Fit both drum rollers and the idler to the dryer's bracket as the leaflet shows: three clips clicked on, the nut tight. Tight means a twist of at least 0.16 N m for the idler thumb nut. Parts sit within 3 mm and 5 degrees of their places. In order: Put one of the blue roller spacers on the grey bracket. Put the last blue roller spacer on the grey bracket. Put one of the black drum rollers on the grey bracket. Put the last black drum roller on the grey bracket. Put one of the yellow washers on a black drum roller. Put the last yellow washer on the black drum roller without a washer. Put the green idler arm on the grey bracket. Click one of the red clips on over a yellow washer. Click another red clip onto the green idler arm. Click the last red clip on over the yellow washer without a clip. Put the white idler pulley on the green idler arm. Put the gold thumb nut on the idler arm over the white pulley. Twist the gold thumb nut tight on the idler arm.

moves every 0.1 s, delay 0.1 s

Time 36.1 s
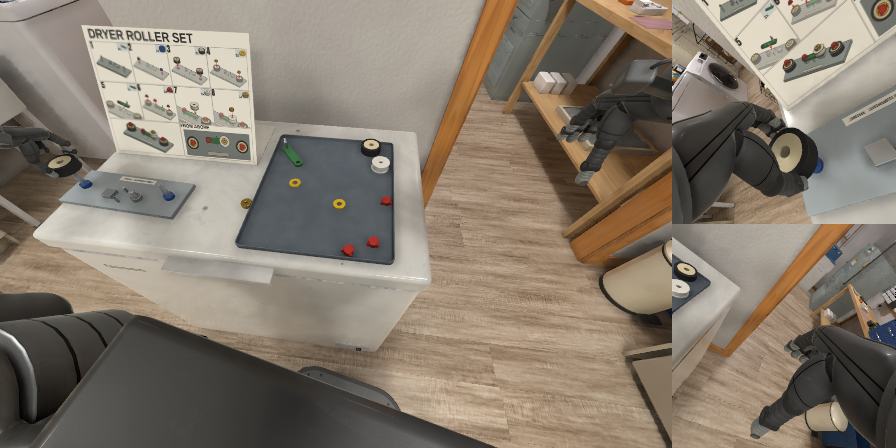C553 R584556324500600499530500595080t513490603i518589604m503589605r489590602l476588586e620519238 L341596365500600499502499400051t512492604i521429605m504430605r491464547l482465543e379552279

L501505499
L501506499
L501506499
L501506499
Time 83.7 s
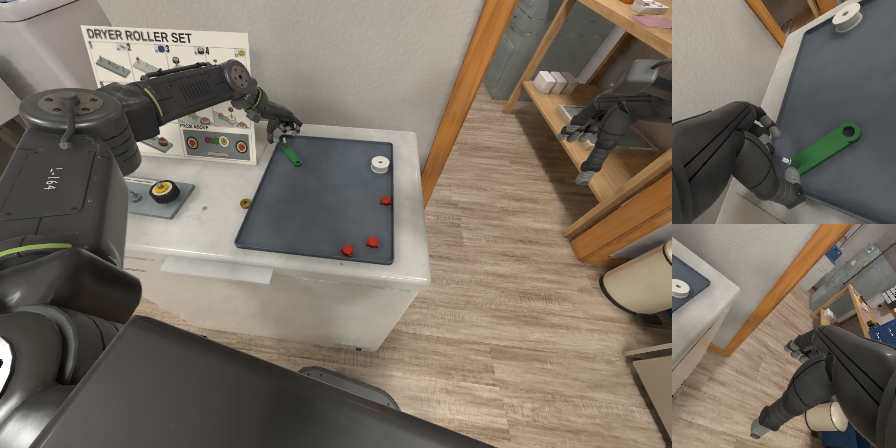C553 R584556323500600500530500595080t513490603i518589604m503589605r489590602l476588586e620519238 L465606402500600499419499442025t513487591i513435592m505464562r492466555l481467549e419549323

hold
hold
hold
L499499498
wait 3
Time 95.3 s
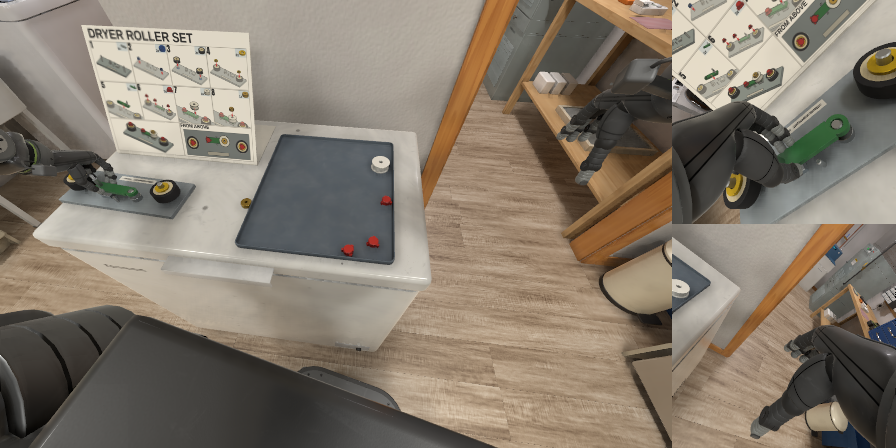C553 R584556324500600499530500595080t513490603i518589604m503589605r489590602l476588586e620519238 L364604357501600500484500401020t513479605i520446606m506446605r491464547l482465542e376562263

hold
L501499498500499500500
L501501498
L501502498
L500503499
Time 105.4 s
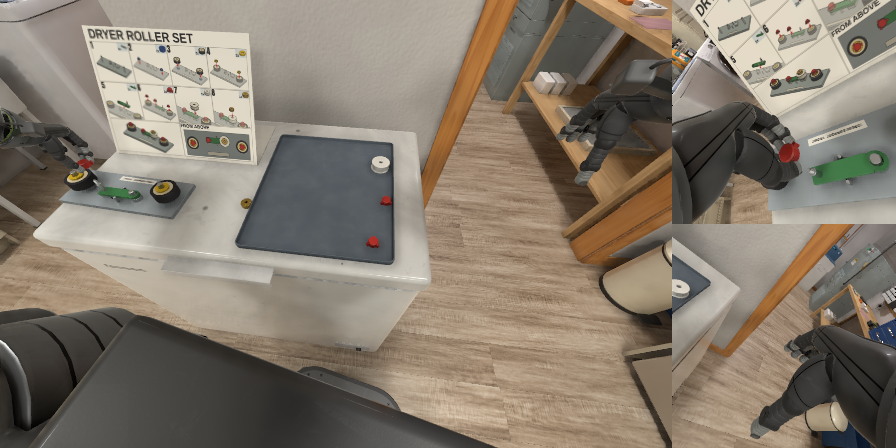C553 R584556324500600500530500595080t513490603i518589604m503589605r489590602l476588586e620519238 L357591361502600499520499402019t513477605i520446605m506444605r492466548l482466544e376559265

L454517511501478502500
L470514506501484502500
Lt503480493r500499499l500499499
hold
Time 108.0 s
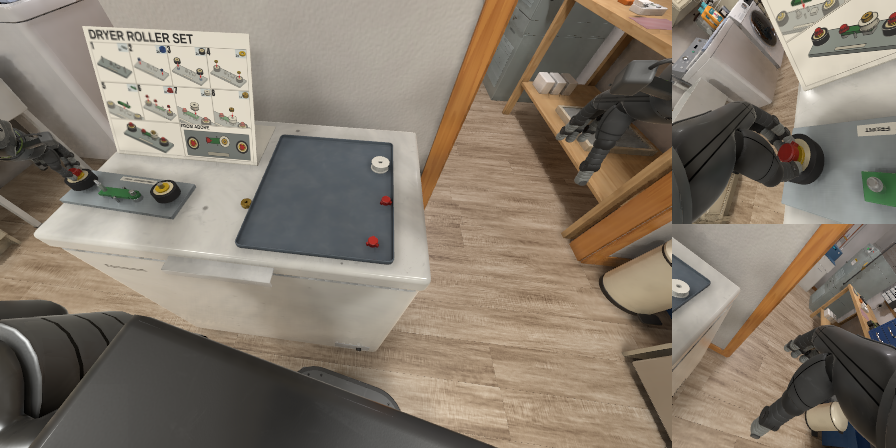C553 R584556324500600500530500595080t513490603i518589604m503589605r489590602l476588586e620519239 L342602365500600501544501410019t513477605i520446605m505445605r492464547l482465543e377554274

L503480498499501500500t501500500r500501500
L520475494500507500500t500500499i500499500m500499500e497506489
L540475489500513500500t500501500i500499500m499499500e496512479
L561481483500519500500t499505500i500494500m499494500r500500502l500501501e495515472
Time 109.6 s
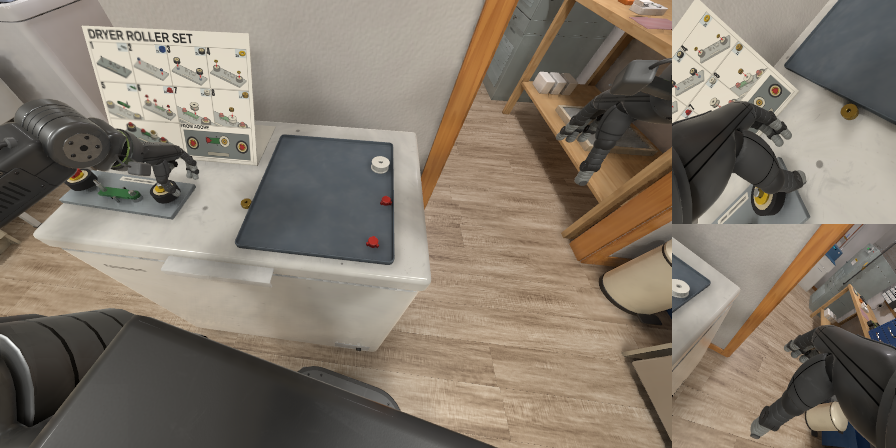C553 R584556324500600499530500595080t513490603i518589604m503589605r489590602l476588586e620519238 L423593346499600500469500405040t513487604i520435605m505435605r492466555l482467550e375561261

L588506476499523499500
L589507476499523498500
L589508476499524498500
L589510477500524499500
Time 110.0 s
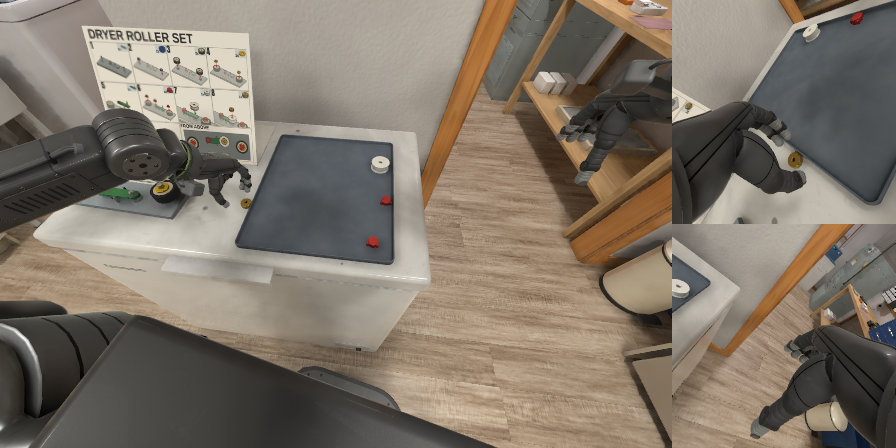C553 R584556324500600499530500595080t513490603i518589604m503589605r489590602l476588586e620519238 L451595339499600500446499416040t513487604i520435605m505435605r492466555l482467550e377554274

L589511477500524499500e538470573
L588512477500523499500
L587512478499523499500
L586513477499523499500
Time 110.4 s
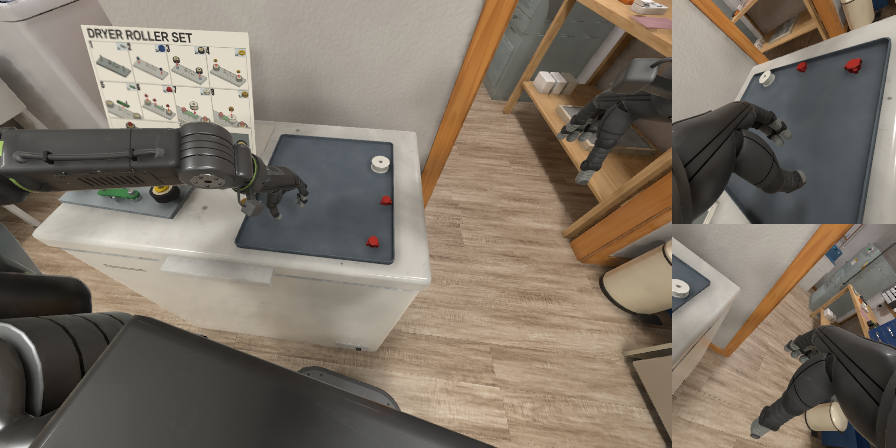C553 R584556324501600499530500595080t513490603i518589604m503589605r489590602l476588586e620519238 L480598333499600500426499433040t513487604i520435605m505435605r492466555l482467550e388545296

L586514477499523499500
L579514478500523499500e573493552
L570513479500522498500e567496540
L556511483500518498500
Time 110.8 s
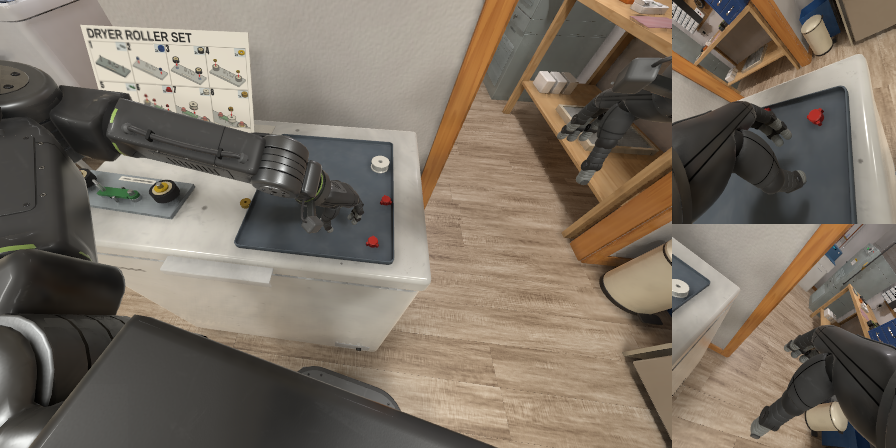C553 R584556324500600499530500595080t513490603i518589604m503589605r489590602l476588586e620519238 L506603326498600500412498453040t513487604i520435605m505435605r492466555l482467550e410539317

L542509488500514498500
L525506493500509499500
L512503496
hold
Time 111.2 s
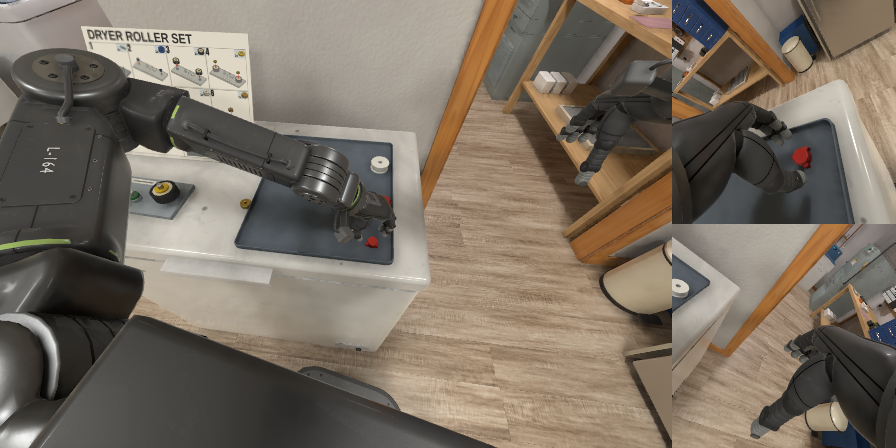C553 R584556323500600499530500595080t513490603i518589604m503589605r489590602l476588586e619519238 L518606323499600500406499467040t513487604i520435605m505435605r492466555l482467550e425539325

L501500498
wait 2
L499507500
L499514500
L499518500
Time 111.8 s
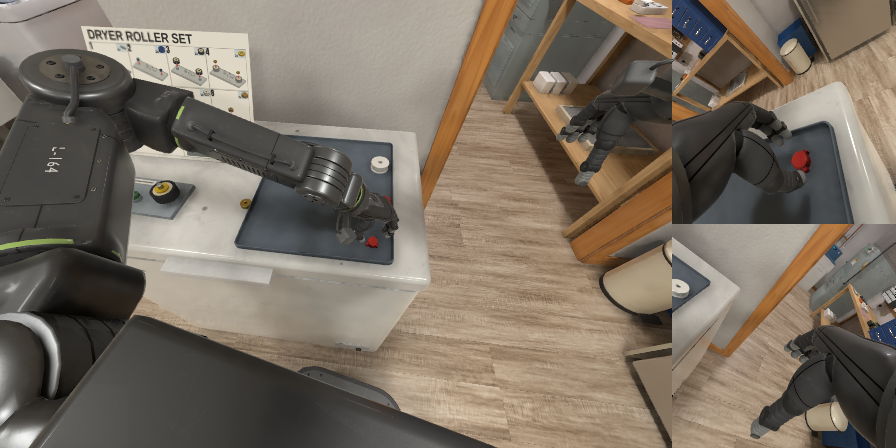C553 R584556323500600500530500595080t513490603i518589604m503589605r489590602l476588586e620519238 L519606323500600500405500468040t513487604i520435605m505435605r492466555l482467550e426540325

L499517500t500497500i500503500m500502500
L499512500t500495500i500505500m500504500
L499508499i500505500m500504500
L499505499t500496500i500506500m500504500
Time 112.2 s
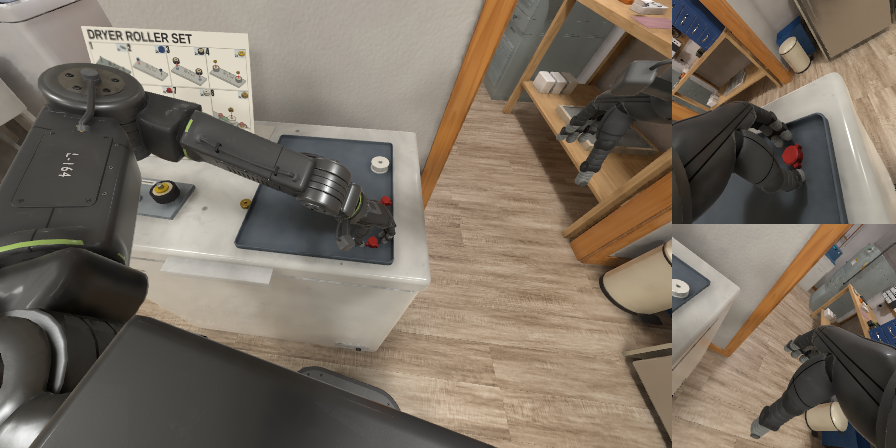C553 R584556323500600499530500595080t513490603i518589604m503589605r489590602l476588586e620519238 L519612323500600500405499468036t513485604i520437605m505437605r492466555l482467550e426544326

Lt500496500i500506500m500504500
Lt500496500i500506500m500504500
Lt500496500i500506499m500504500
Lt500496500i500507499m500504500
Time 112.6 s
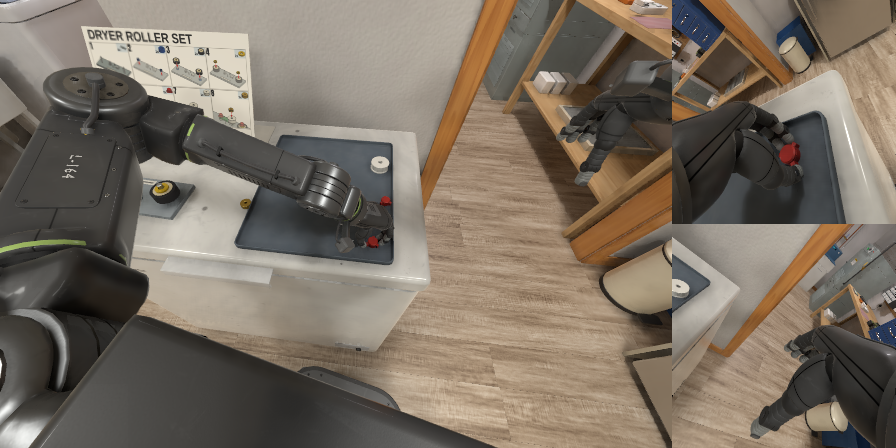C553 R584556323500600500530500595080t513490603i518589604m503589605r489590602l476588586e620519238 L519613323500600500405500468025t513480604i520443606m505442605r492466555l482467550e426545326

Lt500501500i499502500m500504500
Lt499500500m500500501
Lt500492498i499504499m500502499l500500499
Lt501483496i499507498m500505498r500500498l500500498
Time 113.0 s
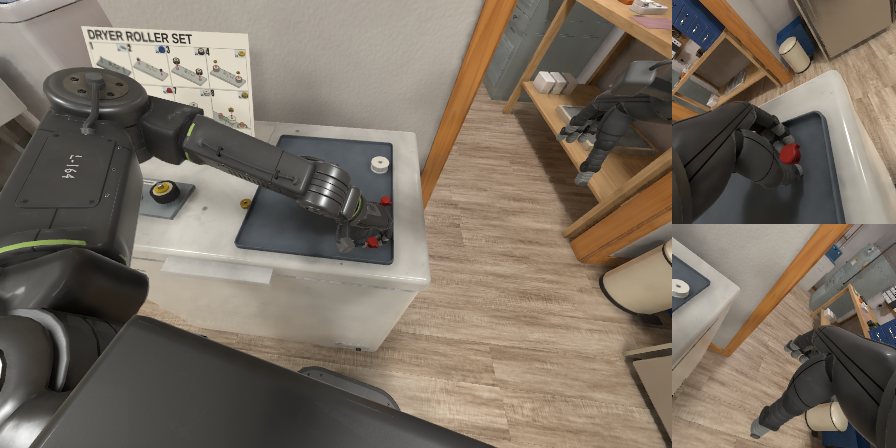C553 R584556324500600500530500595080t513490603i518589604m503589605r489590602l476588586e620519238 L519613323500600500405500468023t513480605i520446606m505445605r492466555l482467550e426545326

Lt502479494i499510497m500508497l501500498
L494498500500498500500t502481494m499508496r500500497l501500498
L486492502500494500500t503481494i498511496m499510496l501500498
L472486505500489500500r500500498l500500498
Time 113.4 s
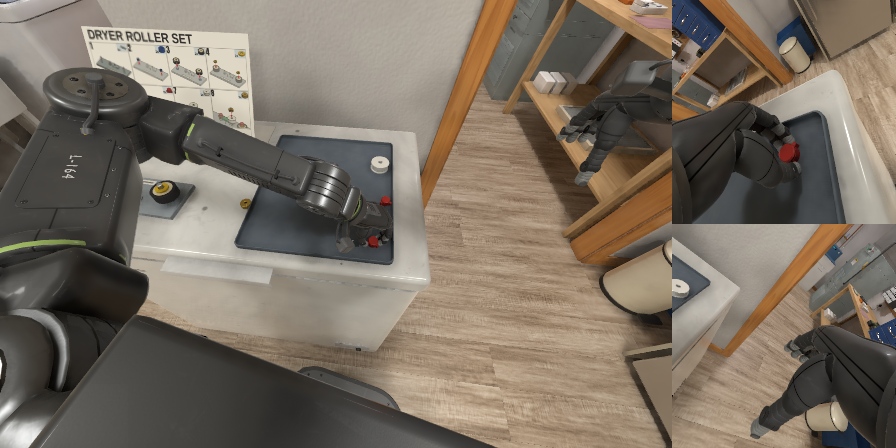C553 R584556324500600499530500595080t513490603i518589604m503589605r489590602l476588586e620519238 L519613323500600500405500468019t512477604i521446606m505445605r492466553l483467548e426545326

L457482508500482500500r500500498l500500498e460491481
L442480511500478500500e445493470
L430480514500475500500m500508497r500500498l500500498e435498459
L421479516500474500500e430502447
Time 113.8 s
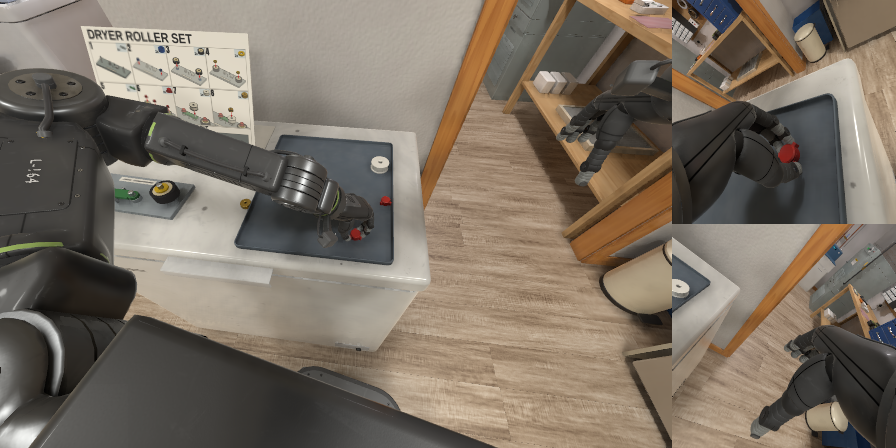C553 R584556323500600499530500595080t513490603i518589604m503589605r489590602l476588586e620519238 L507608325500600500412500453019t513477604i520446605m505446605r492466551l483467546e414543320

L416480516500473501500
L413482517500473501500t502480494r499499498l500499499
L412483517499473501500
L412484517499473501500
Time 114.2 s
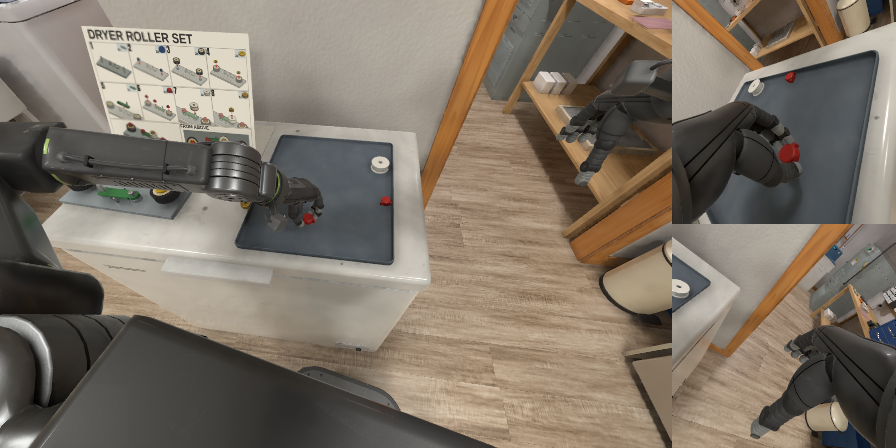C553 R584556323500600499530500595080t513490603i518589604m503589605r489590602l476588586e620519238 L482602331501600500430501429019t513477604i520446605m505446605r492466549l482467544e391545301

L412485517499473501500
L412487517500473501500e475529431
L412489517500473501500
L412491517500473501500
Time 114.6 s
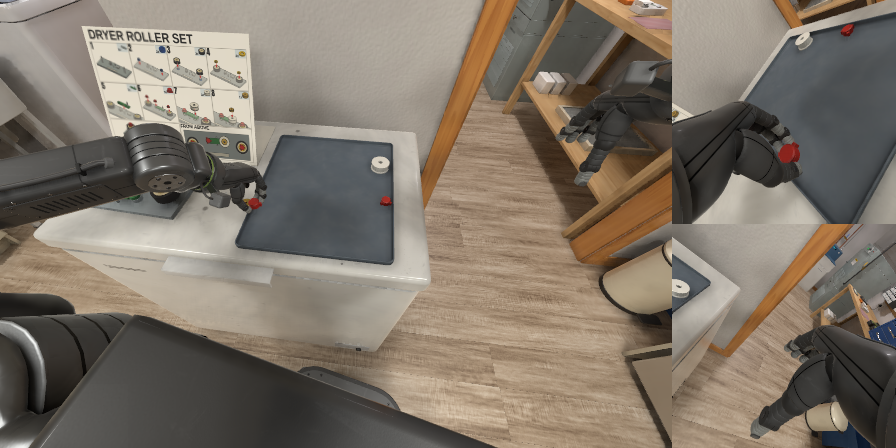C553 R584556324500600499530500595080t513490603i518589604m503589605r489590602l476588586e620519238 L454597338501600500454500411019t513477605i520446605m505446605r491466548l482466544e378553277

L412493517500473501500
L411493519500473501500e497515466
L411495519500473501500e499512475
L411498518500473501500e500509483
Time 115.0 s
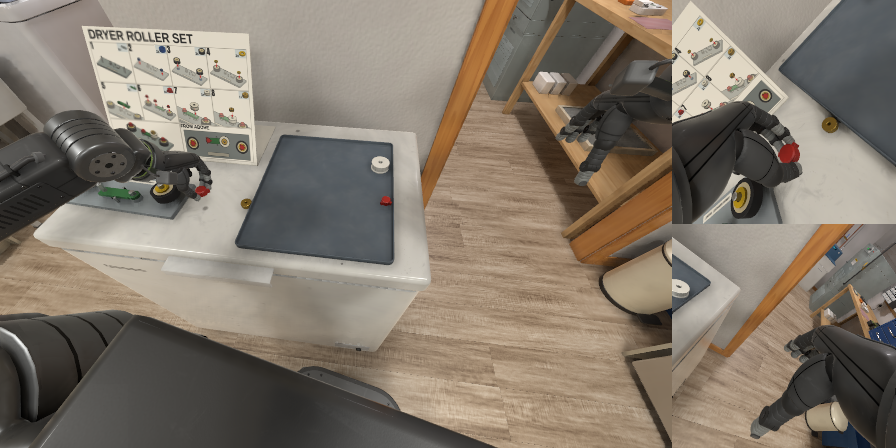C553 R584556324500600499530500595080t513490603i518589604m503589605r489590602l476588586e620519238 L426594344501600500482500402019t513477605i520446605m505446605r491466548l482466544e375560261

L411502518500473501500e500505489
L416508516500473501500e500503494
L425512514500473501500e500501499
L439516511500476501500
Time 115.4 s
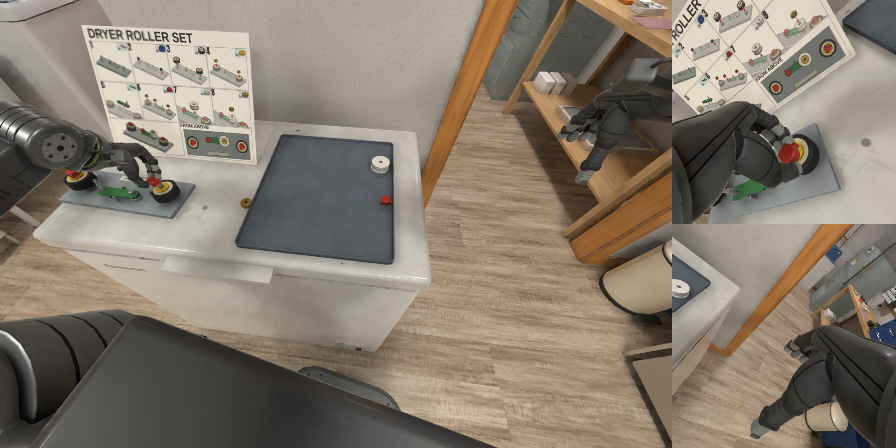C553 R584556324500600500530500595080t513490603i518589604m503589605r489590602l476588586e620519238 L398594350501600500511499401019t513477605i520446605m505446605r491466548l482466544e375562256

L455518508500481501500t501480493i499510497r500499499l500499499
L471516505501486502500
hold
L494504501
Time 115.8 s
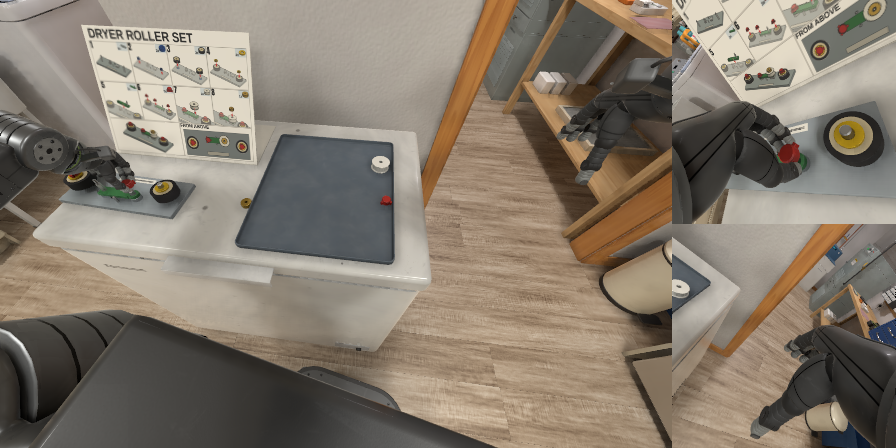C553 R584556324500600500530500595080t513490603i518589604m503589605r489590602l476588586e620519238 L381600353501600499534499406019t512477604i521446605m505446605r491465547l482465543e375562257

hold
hold
L500499499
hold
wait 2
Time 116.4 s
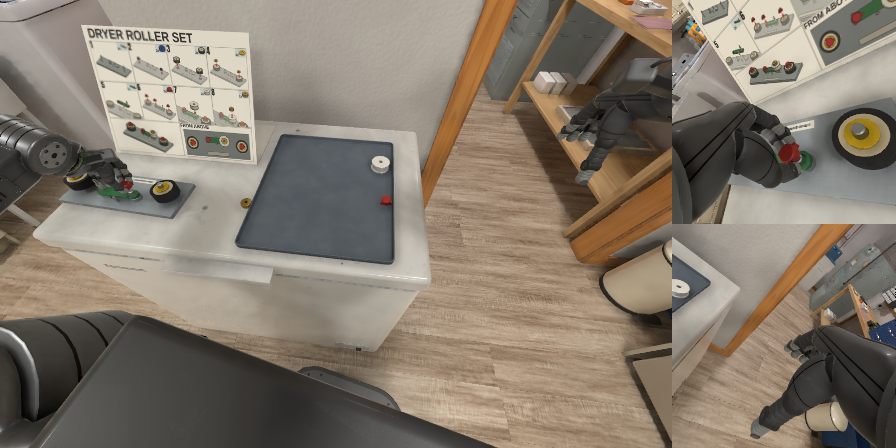C553 R584556324500600499530500595080t513490603i518589604m503589605r489590602l476588586e620519238 L379601354500600500537500407019t512477604i521446605m505445605r491465547l482465543e375561257

L501498498
hold
hold
L501499499t503481494r500499500
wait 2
L501500499
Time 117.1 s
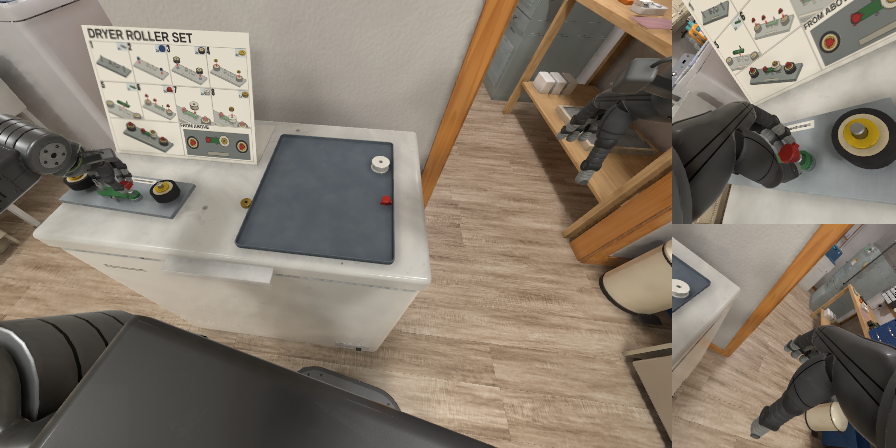C553 R584556324500600499530500595080t513490603i518589604m503589605r489590602l476588586e620519238 L379601354500600500537500407019t512477604i521446605m505445605r492464547l482465543e375561257

L501502499
L501504500
L501505500
L500506499
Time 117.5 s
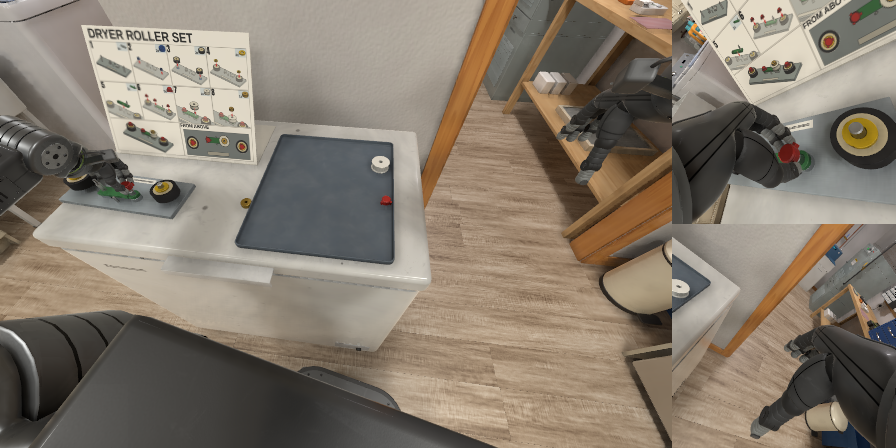C553 R584556324500600499530500595080t513490603i518589604m503589605r489590602l476588586e620519238 L380602354500600500537500407019t512477604i521446605m505446605r492464547l482465543e375561257

L500506499
L500507499
L501507499
L501506499
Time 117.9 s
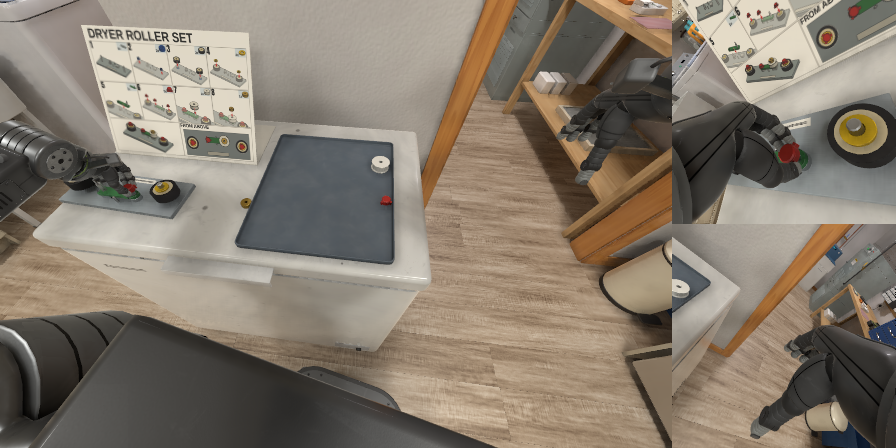C553 R584556324500600499530500595080t513490603i518589604m503589605r489590602l476588586e620519238 L380604354500600500537500407019t512477604i521446605m505446605r492464547l482465543e375561257

L501507499
L500507499
L500507499
Lt504480494i498510497
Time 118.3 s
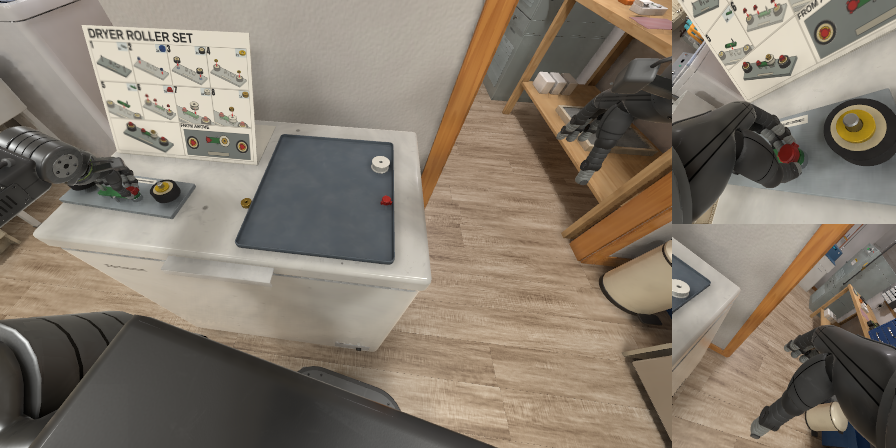C553 R584556324500600500530500595080t513490603i518589604m503589605r489590602l476588586e620519239 L380606354500600500537500407019t512477604i521447605m505446605r492464547l482465543e375561258

L501506499
hold
L500506499499500499500
hold
hold
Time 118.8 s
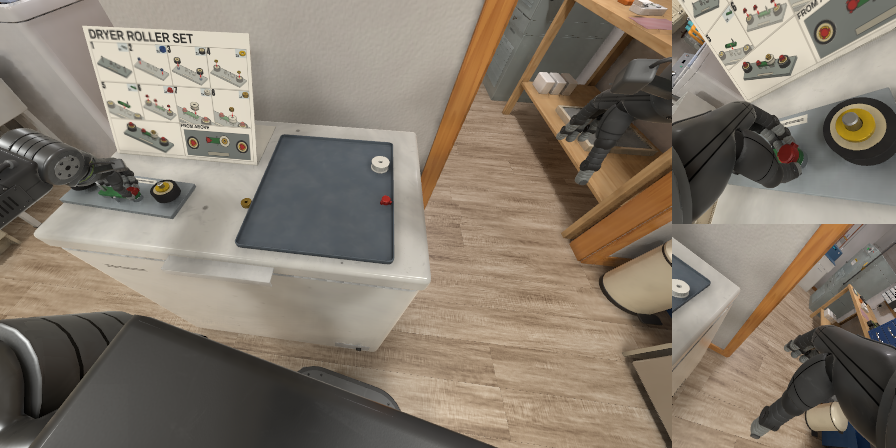C553 R584556324500600500530500595080t513490603i518589604m503589605r489590602l476588586e620519239 L379606355500600501537501407019t512477604i520447605m505446604r492464547l482465543e375561258

hold
L501505499t503485495i499507498m500506498
L501502499t501495499i500502500m500502500
L501493499t500501500i500499500m500499500
L504482498e500501499
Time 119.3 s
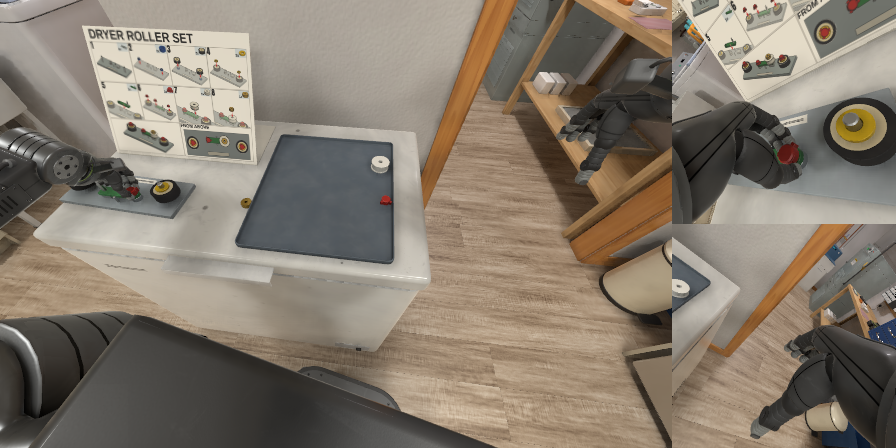C553 R584556324500600500530500595080t513490603i518589604m503589605r489590602l476588586e620519239 L379606354500600500537500407020t512478604i521446605m505446604r492464547l482465543e375561258

L519475498500502500500t500501500i500499500m500499500e500500502
L539472498500503500500t500501500i500499500m500499500e501499509
L560476498500505500500t500505500i500494500m500495500r500500501l500500501e501495516
L574481499500505500500t501508500i500490500m500491501r500503503l500501504e501491523
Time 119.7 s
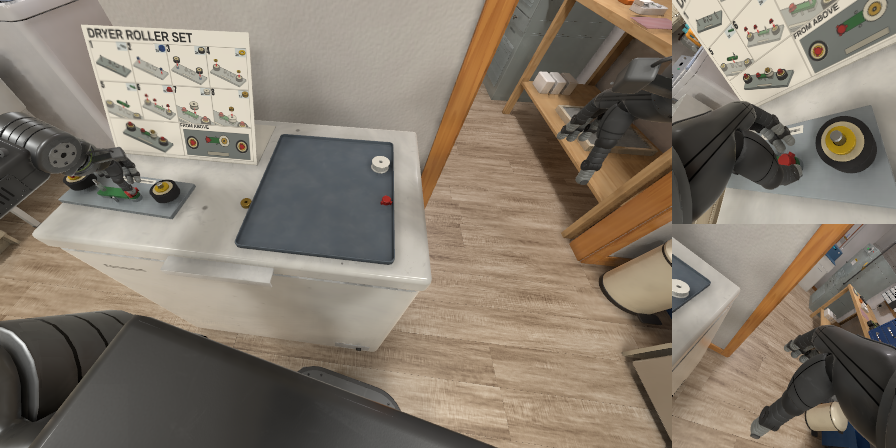C553 R584556324500600499530500595080t513490603i518589604m503589605r489590602l476588586e620519238 L387599354500600500535500406024t512480604i520444605m505443605r492464547l482465543e375561258

L582486499500505500500t501506500r500502505e503486533
L586490499500505500500r500501503l500501502e505482540
L588493498500505500500r500500502l501501503e509479548
L589495498500506499500r500500502
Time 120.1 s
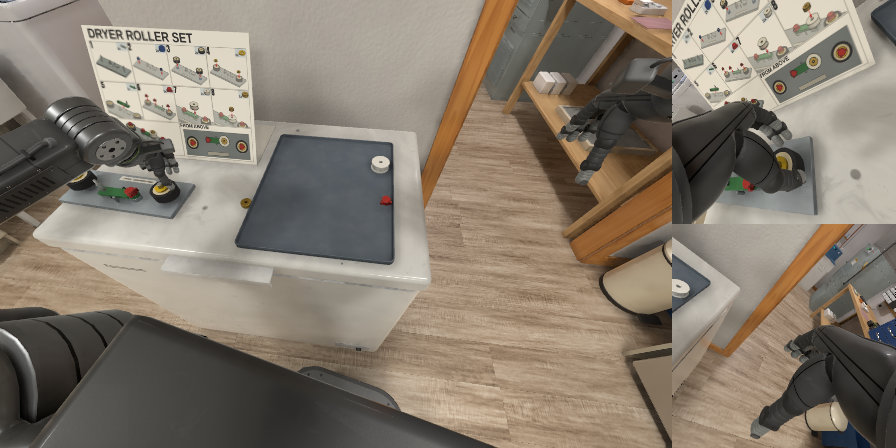C553 R584556324500600499530500595080t513490603i518589604m503589605r489590602l476588586e620519238 L413595354500600500530500405039t513486604i520435605m505435605r492466551l481467546e376558267

L589496498500506499500l501501502
L589498498499506499500r500500502l500500502
L589499498499505499500r500500502e539465570
L590500499500505499500e550462571
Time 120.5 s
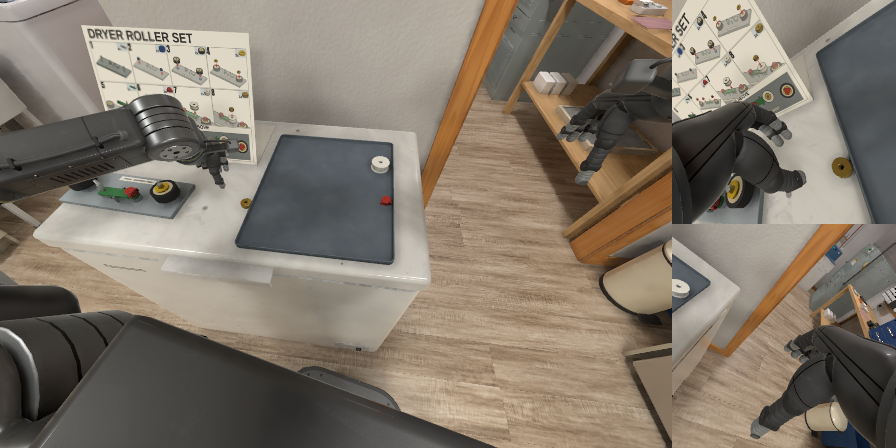C553 R584556324501600499530500595080t513490603i518589604m503589605r489590602l476588586e620519238 L441594354500600500524500403040t513487604i520435605m505435605r492466554l482467549e382549286

L590501498500506500500r500500501e560459568
L590502498500506500500e573453563
L590504498500506499500e584448554
L588505498500505499500e590453544
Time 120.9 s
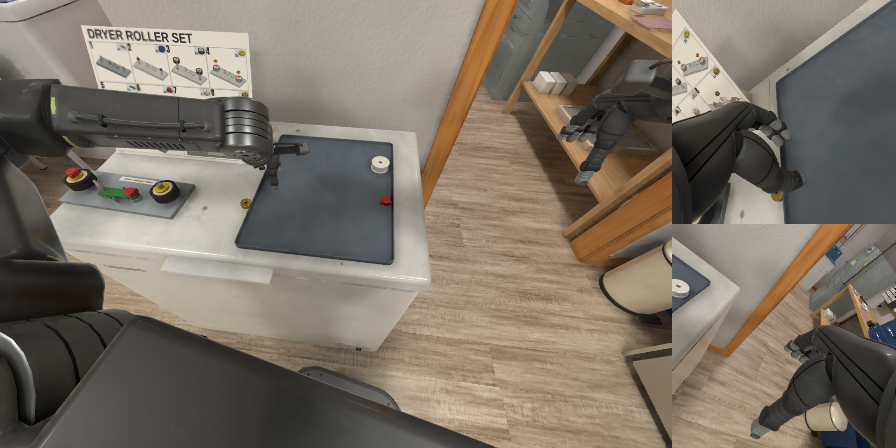C553 R584556324501600499530500595080t513490603i518589604m503589605r489590602l476588586e620519238 L470595354500600500518500402040t513487604i520435605m505435605r492466555l482467550e399536308

L587507498500505499500e594461534
L586508498501505499500e592477527
L586511498501505499500e588493522
L584513497501506499500e582507517
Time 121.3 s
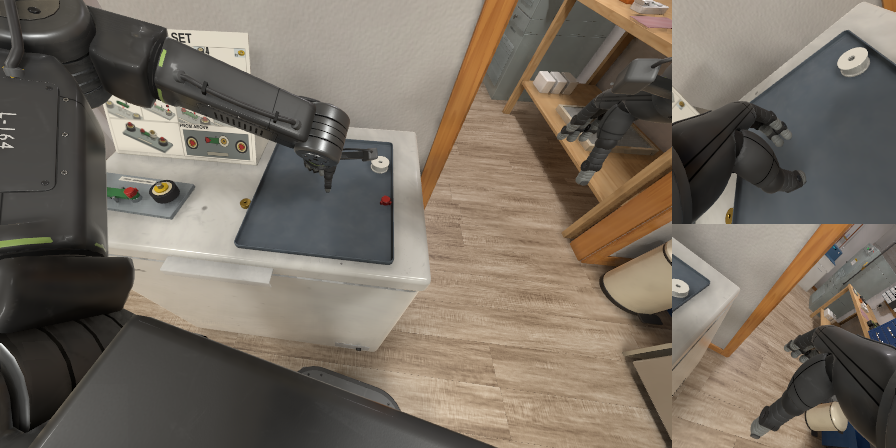C553 R584556323500600499530500595080t513490603i518589604m503589605r489590602l476588586e619519238 L498597354500600500513500401040t513487604i520435605m505435605r492466555l482467550e428522321

L577516497500506499500e574514511
L568517497500505499500e564516506
L553516498500504499500
L538514499500504499500
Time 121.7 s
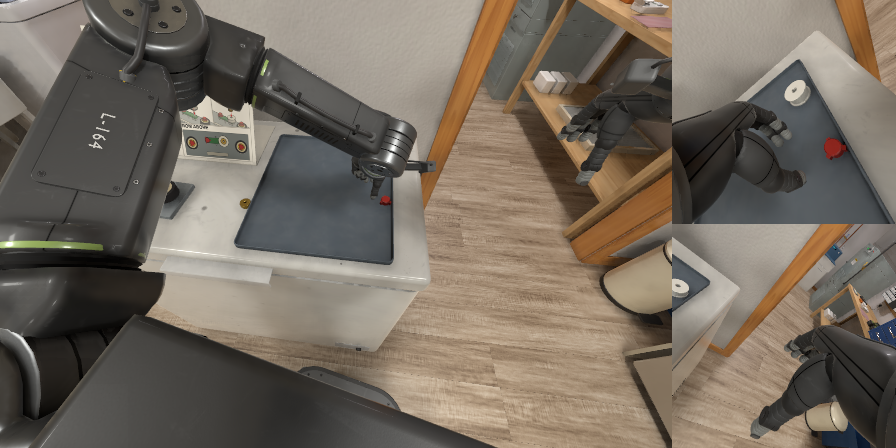C553 R584556323500600499530500595080t513490603i518589604m503589605r489590602l476588586e619519238 L522603353499600500507500400040t513487604i520435605m505435605r492466555l482467550e453525326

L522510500
L510505500
hold
L500499500501500499500
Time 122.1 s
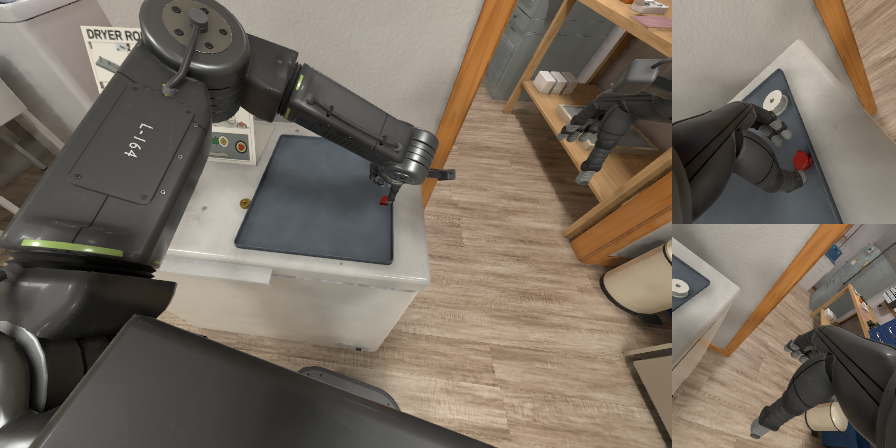C553 R584556323500600500530500595080t513490603i518589604m503589605r489590602l476588586e619519238 L530606353499600499504499400040t513487604i520435605m505435605r492466555l482467550e462528326

hold
hold
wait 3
L497500500
hold
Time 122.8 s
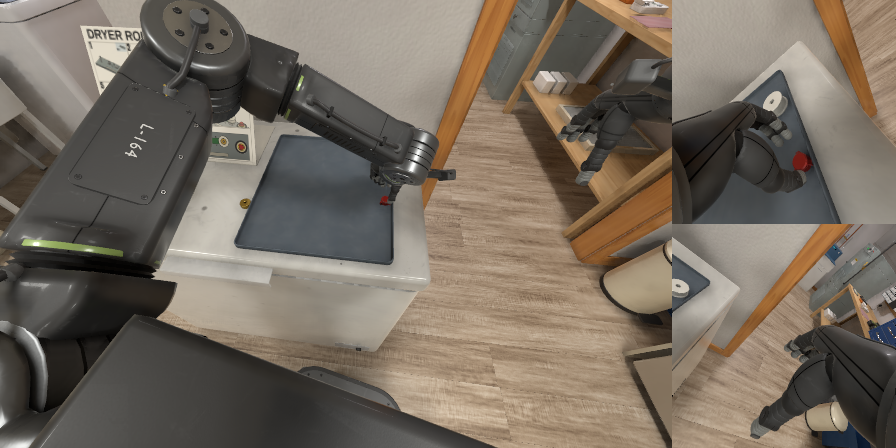C553 R584556323500600500530500595080t513490603i518589604m503589605r489590602l476588586e619519238 L530606353500600500505500400040t513487604i520435605m505435605r492466555l482467550e463529326

hold
hold
hold
L499506499
L499513498
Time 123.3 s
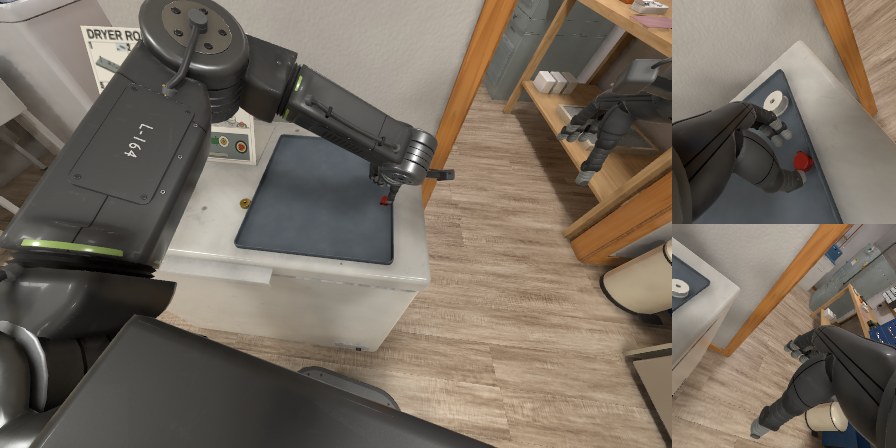C553 R584556323500600500530500595080t513490603i518589604m503589605r489590602l476588586e619519238 L530606353500600500505500400040t513487604i520435605m505435605r492466555l482467550e462529326

L499517498
L499516498t500497500i499503500m500503500
L499511499t500495500i499505500m500505500
L499507499t500495500i500505500m500505500
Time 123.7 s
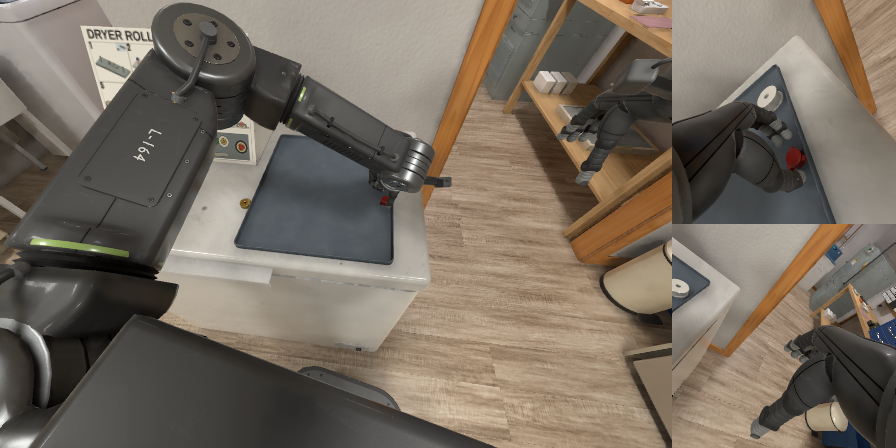C553 R584556323500600500530500595080t513490603i518589604m503589605r489590602l476588586e619519238 L530610353500600500504500400038t513486604i520436605m505436605r492466555l482467550e463531327

L499504499t500495500i500505500m500505500
Lt500496500i500505500m500505500
L499501500t500496500i500505500m500505500
Lt500496500i500505500m500505500
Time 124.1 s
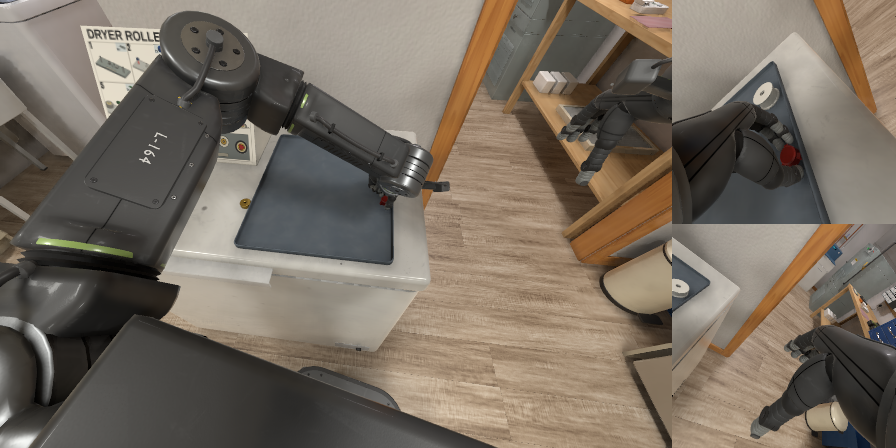C553 R584556323500600500530500595080t513490603i518589604m503589605r489590602l476588586e619519238 L530612353500600500505500400026t513481605i520442605m505442605r492466555l482467550e464533327

Lt500495500i500505500m500506500
Lt500499500i500506500m500506500
Li500501500m500506500
Lm500506499
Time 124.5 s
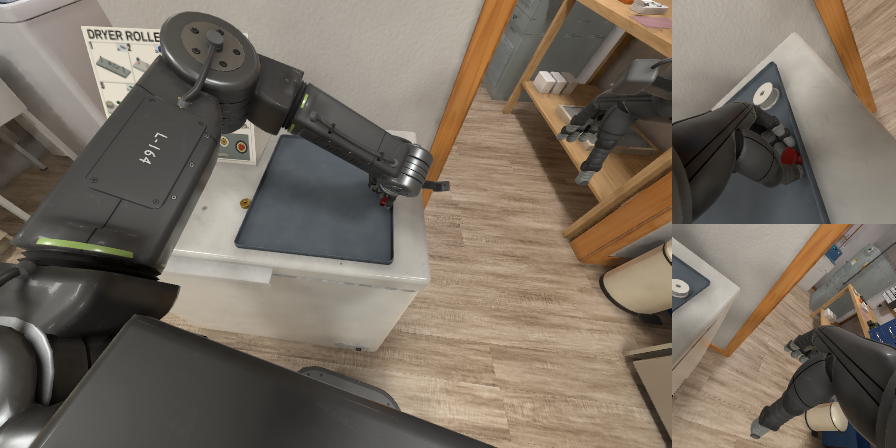C553 R584556323500600500530500595080t513490603i518589604m503589605r489590602l476588586e619519238 L530612353500600500505500400020t513480605i520447606m505449606r492466555l482467550e464533327

Lm500506499
Lt500493499i499504499m500502499
Lt501486497i499508498m500505498r500500499l500500499
Lt501478494i498511497m499508496r500500497l501500498
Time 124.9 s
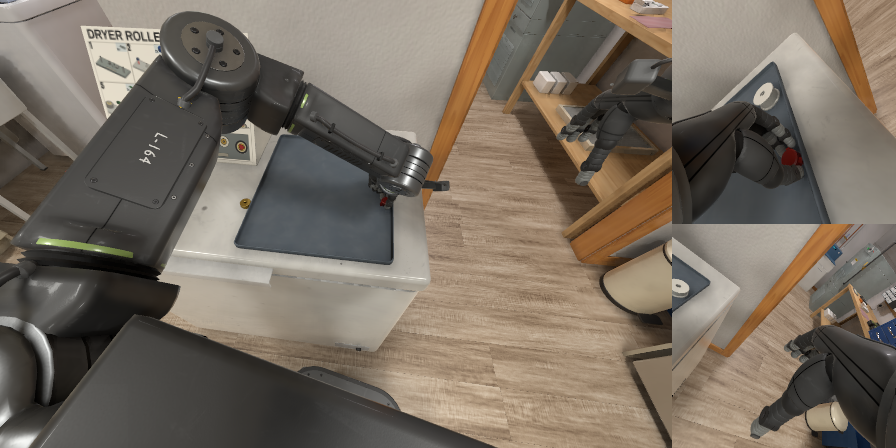C553 R584556323500600500530500595080t513490603i518589604m503589605r489590602l476588586e619519238 L530612353500600500505500400019t513481605i520448606m505452606r492466555l482467550e464533327

L498499499t502477493m499509495
L498497499t501478493m499512494l501500498
L497493499t501479493r500500498l501500498
L497489499r500500498
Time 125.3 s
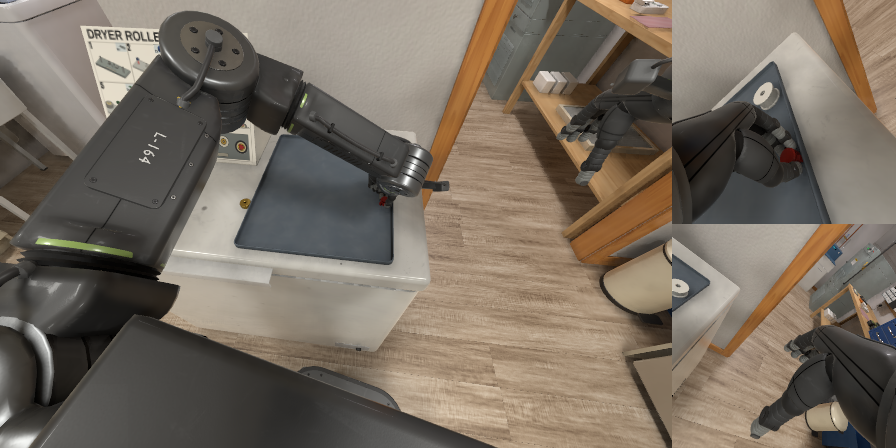C553 R584556323500600499530500595080t513490603i518589604m503589605r489590602l476588586e619519238 L530612353500600500505500400014t513477604i519452605m504451606r492466552l483467548e463533327

L497486499t500483495i499506498m501511495r500500498l500500498
L495484499t499486496i500505498m501510495r500500498l500500498e495489498
L495486499r500500498
L496490499r500499498l500499498
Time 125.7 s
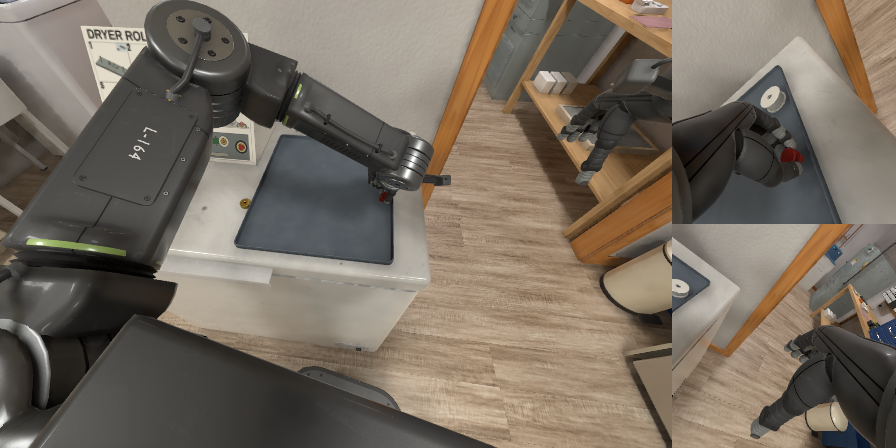C553 R584556323500600500530500595080t513490603i518589604m503589605r489590602l476588586e619519238 L529608353500600500505500400014t513477605i520452605m506451606r492467550l483467545e462531327

Li499504499
hold
hold
Lr499499499l500499499
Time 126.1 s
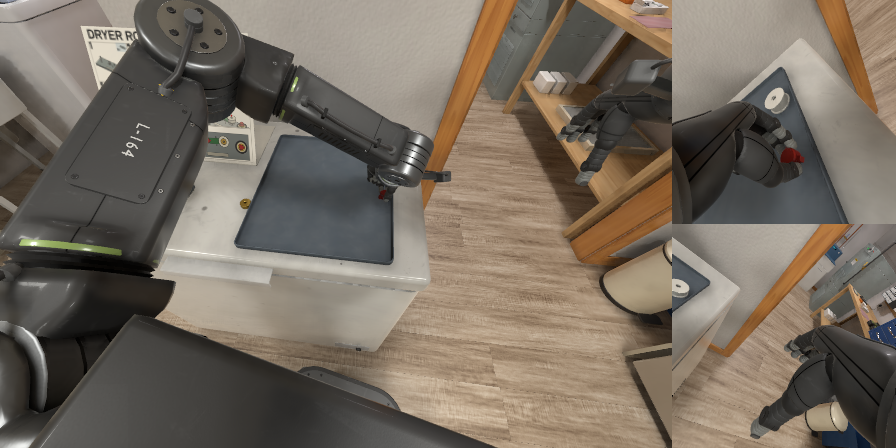C553 R584556323500600500530500595080t513490603i518589604m503589605r489590602l476588586e619519238 L529606353500600500505500400014t513478605i520452605m506451606r492466548l482466544e461529326

L498498499
L490493499500502500500
L480488500500504500500
L463483501500506500500
L448481501500508500500e442484495
